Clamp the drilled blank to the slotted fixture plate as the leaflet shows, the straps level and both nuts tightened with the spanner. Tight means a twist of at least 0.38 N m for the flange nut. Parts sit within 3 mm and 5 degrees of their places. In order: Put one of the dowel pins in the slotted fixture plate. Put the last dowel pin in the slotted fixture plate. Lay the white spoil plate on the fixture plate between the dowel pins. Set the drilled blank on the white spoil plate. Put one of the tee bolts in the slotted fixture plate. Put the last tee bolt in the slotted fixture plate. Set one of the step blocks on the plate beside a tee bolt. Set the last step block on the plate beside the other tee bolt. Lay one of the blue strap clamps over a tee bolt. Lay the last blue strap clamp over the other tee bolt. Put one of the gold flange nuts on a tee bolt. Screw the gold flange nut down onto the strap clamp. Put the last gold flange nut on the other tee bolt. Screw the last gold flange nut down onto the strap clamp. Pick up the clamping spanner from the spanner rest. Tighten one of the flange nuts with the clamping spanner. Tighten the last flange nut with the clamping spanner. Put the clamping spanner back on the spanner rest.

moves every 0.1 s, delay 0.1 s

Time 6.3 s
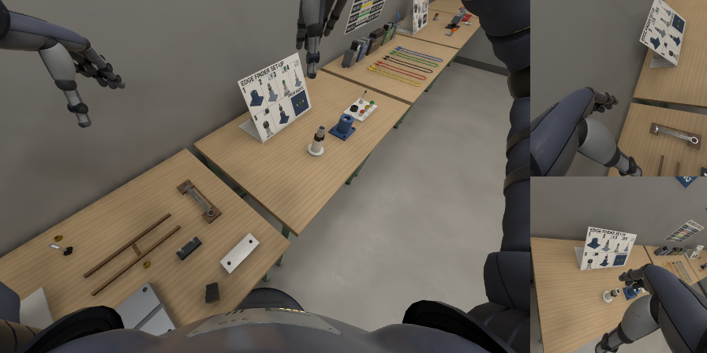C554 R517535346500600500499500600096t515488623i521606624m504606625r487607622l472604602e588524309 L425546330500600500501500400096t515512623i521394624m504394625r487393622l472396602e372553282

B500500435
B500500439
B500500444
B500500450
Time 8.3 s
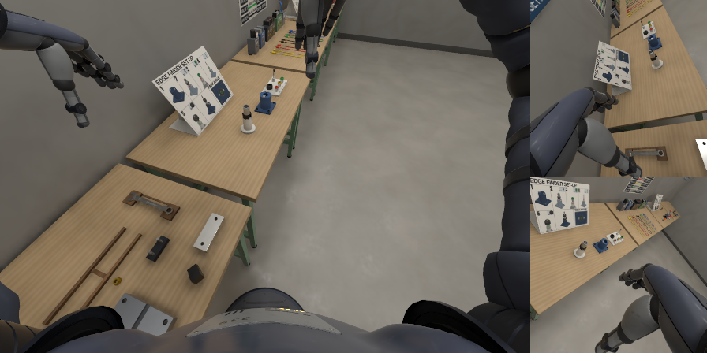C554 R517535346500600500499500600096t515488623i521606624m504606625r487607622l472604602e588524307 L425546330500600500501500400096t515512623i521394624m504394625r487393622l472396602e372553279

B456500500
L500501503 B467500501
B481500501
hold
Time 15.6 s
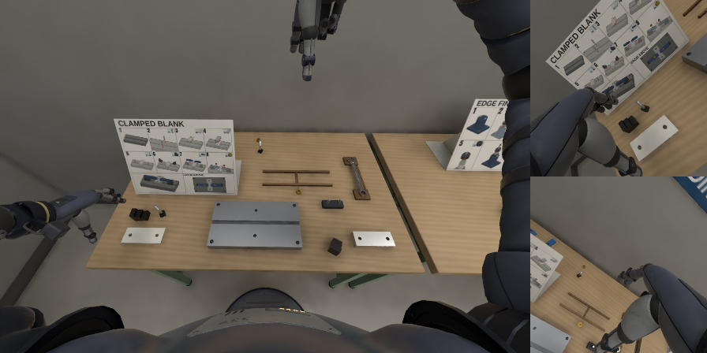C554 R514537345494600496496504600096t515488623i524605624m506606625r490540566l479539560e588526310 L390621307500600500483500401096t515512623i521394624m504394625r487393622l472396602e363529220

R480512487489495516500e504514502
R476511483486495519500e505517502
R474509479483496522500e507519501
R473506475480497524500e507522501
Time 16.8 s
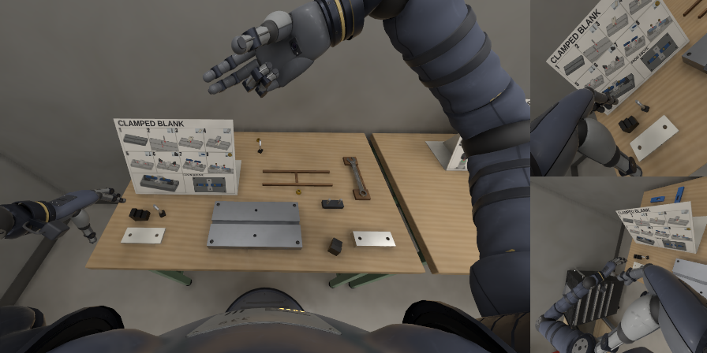C554 R485521314425488435446567550096t515488623i524605624m506606625r490540566l479539560e598558308 L390621307500600500483500401096t515512623i521394624m504394625r487393622l472396602e363529220

R525456521444503531500e512535485
R534463535441503530500e512534483
R541475548439502528500e511534481
R545491556437501527500e510533479
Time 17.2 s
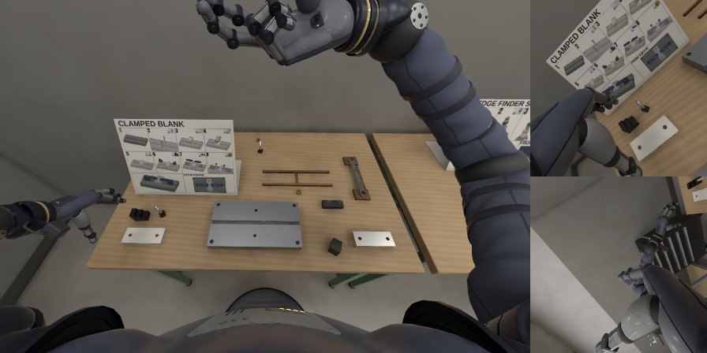C554 R498500327445419481417556499096t515488623i524605624m506606625r490540566l479539560e603572301 L390621307500600500483500401096t515512623i521394624m504394625r487393622l472396602e363529220

R546509561436500526500e510531477
R543528560437499525500e510530476
R536547554437497523500e508527476
R527564544438496521500e508525475
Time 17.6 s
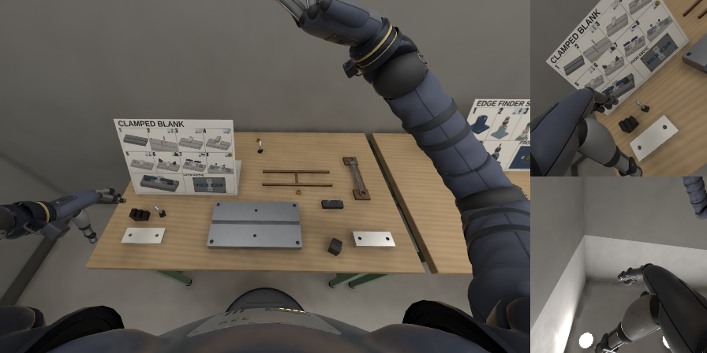C554 R516504352473419552406511469096t515488623i524605624m506606625r490540566l479539560e607581293 L390621307500600500483500401096t515512623i521394624m504394625r487393622l472396602e363529220

R520575533439496519500
R513585520440496517500
R510590507441497515500e506519475
R512592498443500512500e505518475
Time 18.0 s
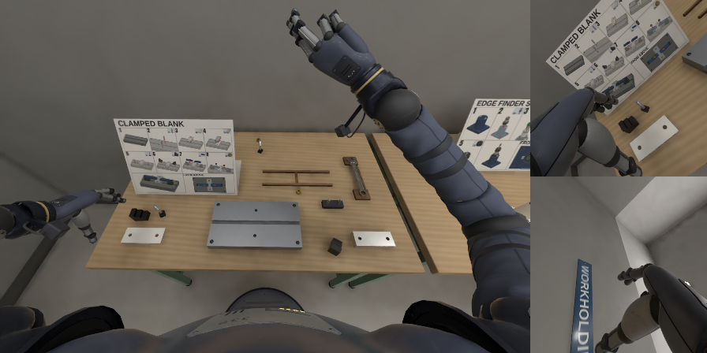C554 R525538368483486598412457479096t515488623i524605624m506606625r490540566l479539560e611590283 L390621307500600500483500401096t515512623i521394624m504394625r487393622l472396602e363529220

R517588494448503507500e504514477
R522582492454506503500e503512480
R524576488459507501500e502511482
R525569482462508500500e501510483
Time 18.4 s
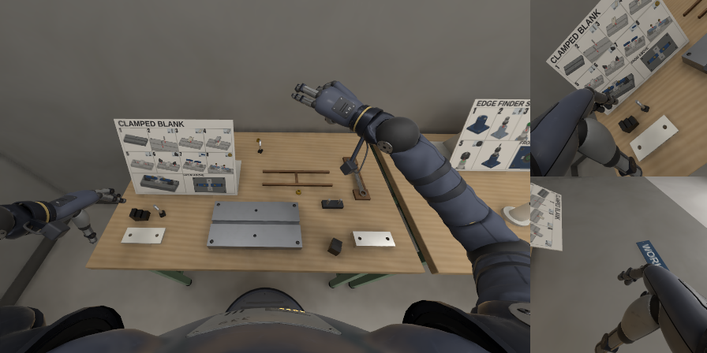C554 R532579366484556581419445522096t515488623i524605624m506606625r490540566l479539560e612596272 L390621307500600500483500401096t515512623i521394624m504394625r487393622l472396602e363529220

R526561479465507499500e501508485
R526553479469507497500e500507487
R527545480473507496500e499507489
R526539481477507496500e499506489
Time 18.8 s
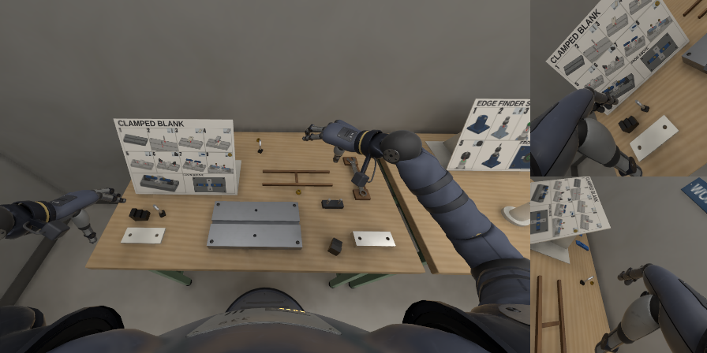C554 R545610355493592539424470557096t515488623i524605624m506606625r490540566l479539560e613601264 L390621307500600500483500401096t515512623i521394624m504394625r487393622l472396602e363529220

R524533482480506497500e500505490
R521527482483505498500e500504492
R517521484485504498500e500504494
R513516486488503498500e499502496
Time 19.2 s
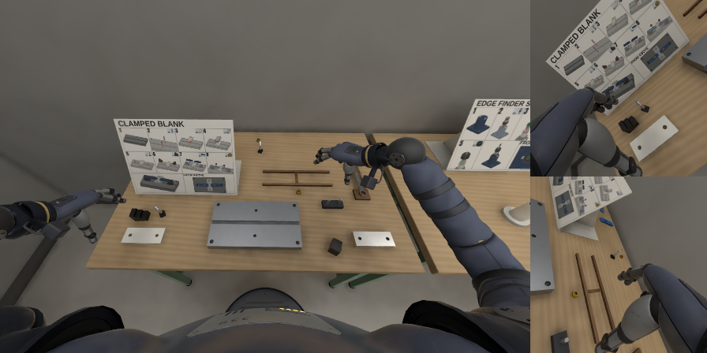C554 R555623346498599512429490569096t515488623i524605624m506606625r490540566l479539560e613603260 L390621307500600500483500401096t515512623i521394624m504394625r487393622l472396602e363529220

R510512490491502498500e499501497
R506508493494501499500e500501498
R503503496e500501499
hold
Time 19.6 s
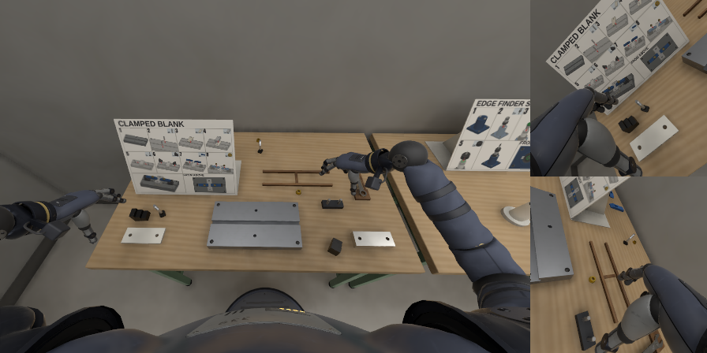C554 R559628341500600500430500572096t515488623i524605624m506606625r490540566l479539560e613604258 L390621307500600500483500401096t515512623i521394624m504394625r487393622l472396602e363529220

hold
hold
R500513500t500507501i500489501m500493500
R500525500t500512501i500485501m500488500
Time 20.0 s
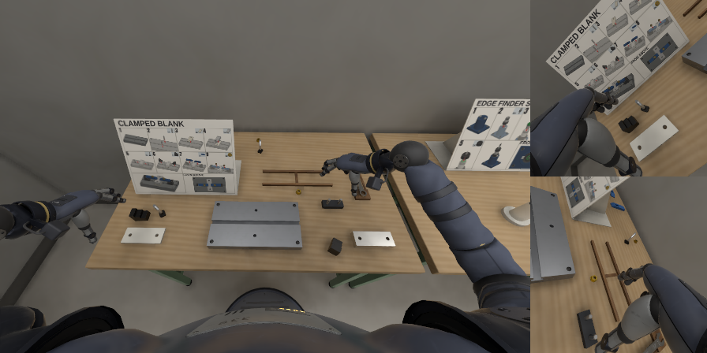C554 R559630341500600500430500572096t515489623i524603625m506605625r490540566l479539560e612604258 L390621307500600500483500401096t515512623i521394624m504394625r487393622l472396602e363529220

R500532500t500512501i500487500m500488500
R500532500t500513500i500489500m500488500
R500527500t500512500i500488500m500488500
R500519500t500513500i500487500m500488500
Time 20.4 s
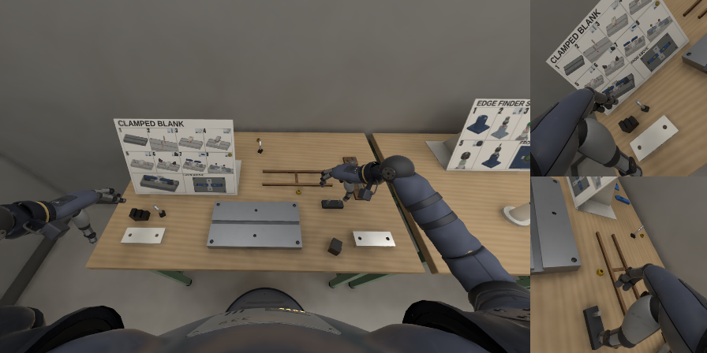C554 R559642341500600500430500572070t515504624i524587625m506591625r490540566l479539560e611607255 L390621307500600500483500401096t515512623i521394624m504394625r487393622l472396602e363529220

R500511500t500512500i500488500m500488500
Rt500511500i500488500m500488500
Rt500510500i500495500m500488500
Rt500509500i500495500m500495500
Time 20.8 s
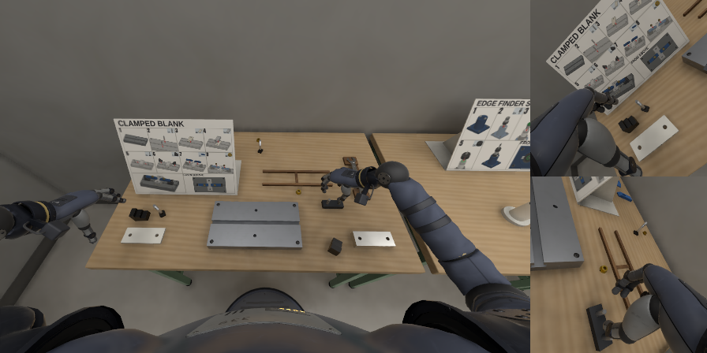C554 R559646341500600500430500572037t515519624i524570625m506573625r490540566l479539560e610608254 L390621307500600500483500401096t515512623i521394624m504394625r487393622l472396602e363529220

Rt500502500m500495500
Rt500503500
Rt500504499i500497499m500497499l500500499
Rt500501500i500499500m501499500
Rt500504499i500497499m500497499
Rt500499500i500501500m500500501
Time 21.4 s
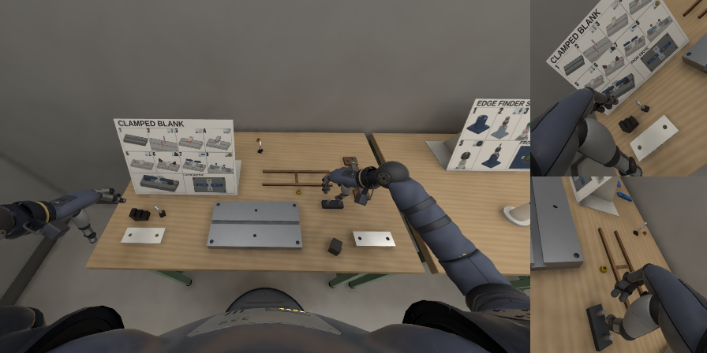C554 R559646341500600500430500572027t515526624i524567625m506568625r490540566l479539559e610608254 L390621307500600500483500401096t515512623i521394624m504394625r487393622l472396602e363529220

Rt500500501
Rt500499501
R501508500
R503520501
R502525501
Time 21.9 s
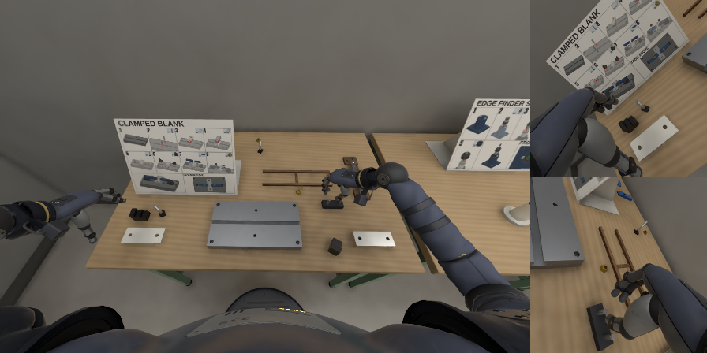C554 R559648341500600500430500572027t515525625i524568625m506568626r490540566l479539559e609608254 L390621307500600500483500401096t515512623i521394624m504394625r487393622l472396602e363529220

R501522500
R501518500
R500516500
R500511499
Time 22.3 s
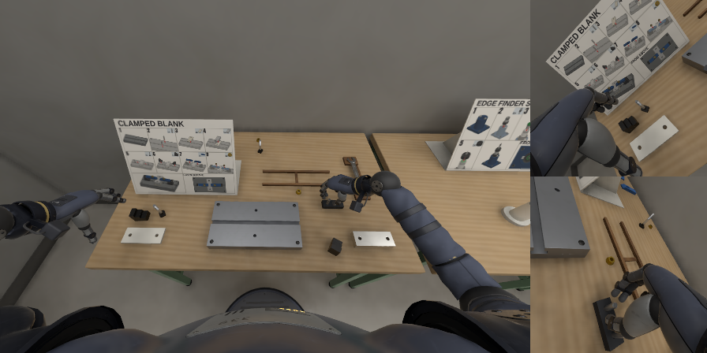C554 R560657342500600500430500572027t515525625i524568625m506568626r490540566l479539559e607610252 L390621307500600500483500401096t515512623i521394624m504394625r487393622l472396602e363529220

R500505499
hold
R500500500
Rt500503500m500497500
Rt500507500i500497501m500494500
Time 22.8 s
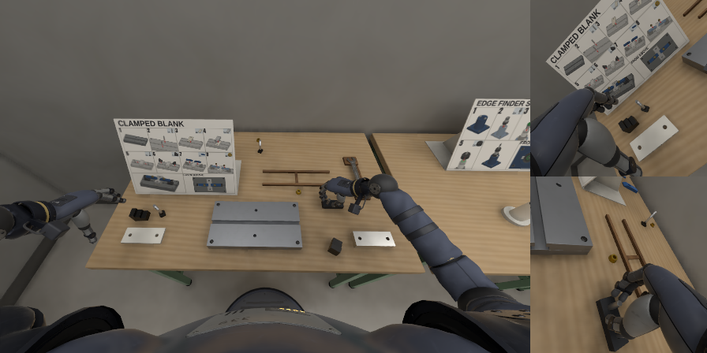C554 R560659341500600500430500572027t515526625i524568625m506568626r490540566l479539559e607611252 L390621307500600500483500401096t515512623i521394624m504394625r487393622l472396602e363529220

hold
Rt500506499i500496500m500494499
Rt500506500i500493500m500494500
Rt500505500m500494500
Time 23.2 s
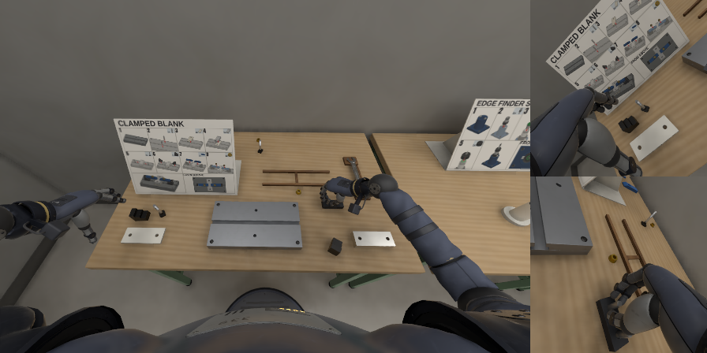C554 R560659341500600500430500572015t515533624i524564626m506561625r490540566l479539559e607611252 L390621307500600500483500401096t515512623i521394624m504394625r487393622l472396602e363529220

Ri500494500m500495500
Rt500505500i500493500m500494500
Rt500505500i500493500m500494500
Rt500504500i500493500
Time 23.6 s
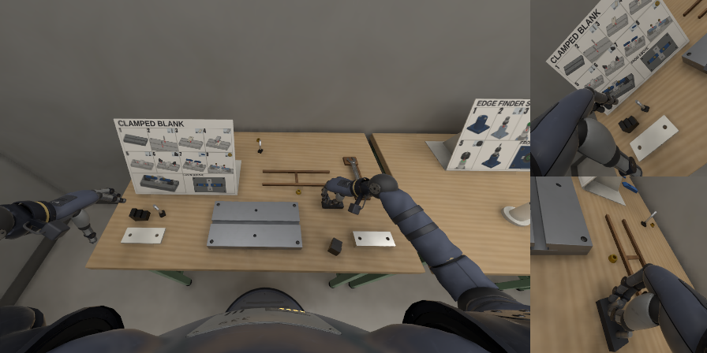C554 R560659341500600500430500572002t515538625i525556627m506553626r490540566l479539559e607611252 L390621307500600500483500401096t515512623i521394624m504394625r487393622l472396602e363529220

Rt500505498i499497498m500499498
Rt501509496i498496497m500498497r500500498l500500498
Rr500500497
Rt501510497i498494498m500496499r500500497l501500497
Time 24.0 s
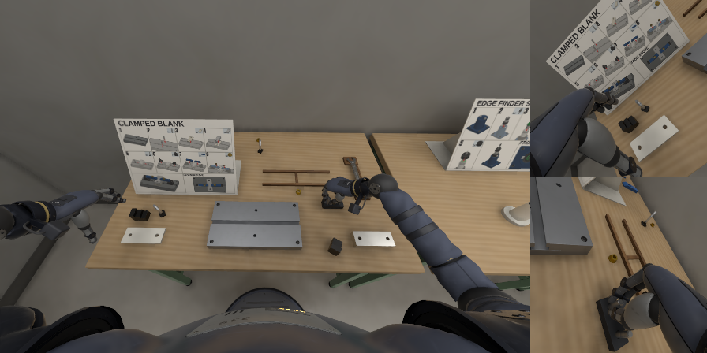C554 R560659341500600500430500572000t515539624i524556626m506552625r490540565l479539558e607611252 L390621307500600500483500401096t515512623i521394624m504394625r487393622l472396602e363529220

Ri498492498r500500497
Rt501508498r500500497l501501498
Rr500500497l500500498
hold
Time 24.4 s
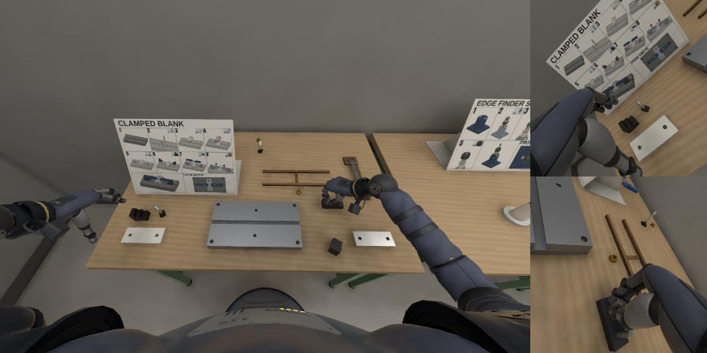C554 R560659341500600500430500572000t515540624i524556626m506551625r491540561l479540555e607611252 L390621307500600500483500401096t515512623i521394624m504394625r487393622l472396602e363529220

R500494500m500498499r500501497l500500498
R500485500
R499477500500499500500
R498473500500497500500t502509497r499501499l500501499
